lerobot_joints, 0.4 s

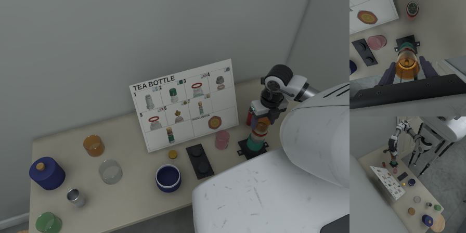R joints 102 91 -77 133 -81 99 -143, 519 -202 183, 0 -1 -100, -10 -100 1, 61. Torso joints 653. Base. Camera 108 250 951, 59 -18 -79, -36 -93 -6
{"j1.pos": 102.1, "j2.pos": 91.0, "j3.pos": -77.3, "j4.pos": 133.2, "j5.pos": -80.9, "j6.pos": 98.7, "j7.pos": -142.7, "grip.pos": 56, "t1.pos": 652.9, "forward.pos": 0.0, "left.pos": 0.0, "turn_left.pos": 0.0}

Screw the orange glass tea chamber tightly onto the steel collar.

{"j1.pos": 102.2, "j2.pos": 91.4, "j3.pos": -77.5, "j4.pos": 133.2, "j5.pos": -80.7, "j6.pos": 98.2, "j7.pos": -136.7, "grip.pos": 39, "t1.pos": 652.9, "forward.pos": -0.1, "left.pos": 0.0, "turn_left.pos": 0.0}
